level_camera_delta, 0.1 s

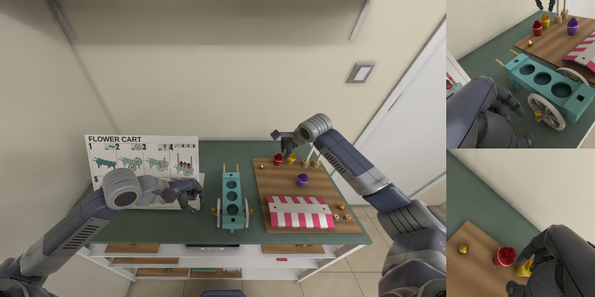R 267 464 494, 7 100 0, 0 0 100, 14, tips 15 27 124, 15 67 125, 6 43 74, -10 40 66, -22 39 60. L -81 471 256, 36 91 -18, -43 0 -90, 14, tips 15 -26 124, 15 -68 126, 7 -44 74, -10 -40 66, -22 -40 59. Base. Head 0 41. Camera 608, 0 66 75, 100 0 0

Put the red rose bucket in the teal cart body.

R504504524500502497501t500500500i500500500m500501500r500500499l500500500 L500500500500500500501t500500500i500500500m499500500r500500500l500500500 B500500500
